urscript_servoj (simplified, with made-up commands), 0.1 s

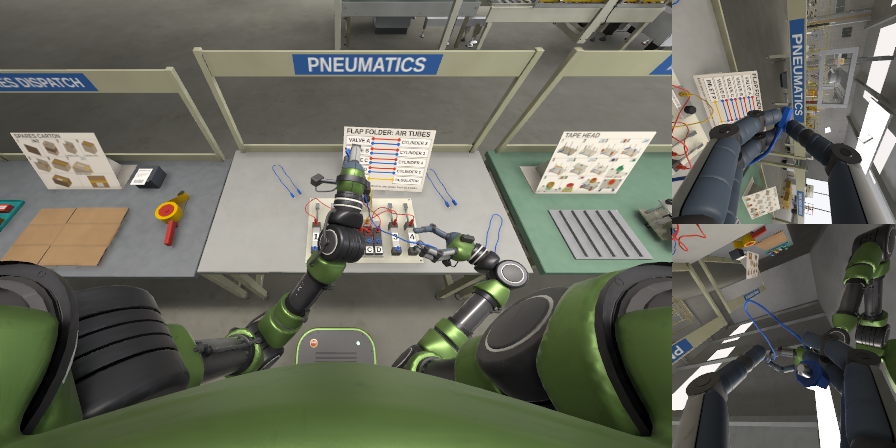R joints 49 -12 116 86 -91 -153, 383 -239 363, 17 98 10, -96 15 23, 39, tips 0 -29 145, 12 28 147, -12 27 146. L joints -48 0 134 -71 -36 -140, 522 -40 536, 97 -7 -25, 23 -17 96, 2, tips 0 10 144, 12 -11 147, -12 -8 146. Torso joints 798. Base. Head 0 60. Camera 99 -1 937, 50 0 -87, 0 -100 0
right: servoj([0.8593, -0.2179, 2.0220, 1.5014, -1.5930, -2.6692])
right: rq_move(176)
right: set_thumb([0.000, -0.029, 0.145])
right: set_index([0.012, 0.028, 0.147])
right: set_middle([-0.012, 0.027, 0.146])
left: servoj([-0.8379, 0.0009, 2.3348, -1.2378, -0.6213, -2.4502])
left: rq_move(250)
left: set_thumb([0.000, 0.010, 0.144])
left: set_index([0.012, -0.011, 0.147])
left: set_middle([-0.012, -0.008, 0.146])
set_torso([0.798])
set_base([0.000, 0.000, 0.0000])
set_head([0.0020, 1.0460])

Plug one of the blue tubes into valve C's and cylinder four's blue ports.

right: servoj([0.7748, -0.2379, 1.9336, 1.7564, -1.5688, -2.6818])
right: rq_move(175)
left: servoj([-0.8190, 0.0625, 2.3315, -1.4425, -0.5110, -2.6163])
left: rq_move(255)
left: set_thumb([0.000, -0.006, 0.137])
left: set_index([0.012, 0.004, 0.140])
left: set_middle([-0.012, 0.003, 0.141])
